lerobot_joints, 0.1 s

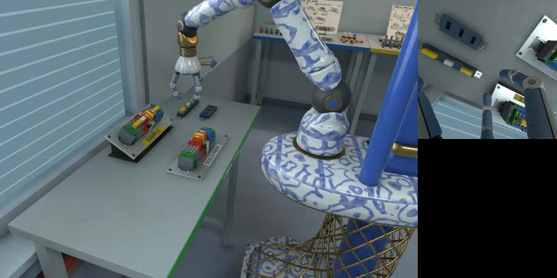R joints -4 31 -27 92 13 61 -109, 527 -136 111, -2 -2 -100, 12 99 -3, 108, tips 0 -119 120, 29 17 147, -30 17 147. Torso joints 508. Base. Camera 217 918 551, 18 -85 -49, -97 -23 4
{"j1.pos": -4.1, "j2.pos": 30.9, "j3.pos": -26.8, "j4.pos": 92.3, "j5.pos": 13.4, "j6.pos": 60.9, "j7.pos": -109.2, "grip.pos": 76, "thumb_x.pos": 0.0, "thumb_y.pos": -118.9, "thumb_z.pos": 120.4, "index_x.pos": 29.1, "index_y.pos": 16.8, "index_z.pos": 147.2, "middle_x.pos": -29.8, "middle_y.pos": 16.7, "middle_z.pos": 146.7, "t1.pos": 508.2, "forward.pos": 0.0, "left.pos": 0.0, "turn_left.pos": 0.0}

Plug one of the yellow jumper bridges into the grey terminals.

{"j1.pos": 2.4, "j2.pos": 37.0, "j3.pos": -25.4, "j4.pos": 84.9, "j5.pos": 15.8, "j6.pos": 61.7, "j7.pos": -113.8, "grip.pos": 76, "thumb_x.pos": 0.0, "thumb_y.pos": -118.9, "thumb_z.pos": 120.4, "index_x.pos": 29.4, "index_y.pos": 16.7, "index_z.pos": 147.4, "middle_x.pos": -30.7, "middle_y.pos": 16.5, "middle_z.pos": 147.2, "t1.pos": 508.4, "forward.pos": 0.0, "left.pos": 0.0, "turn_left.pos": 0.0}
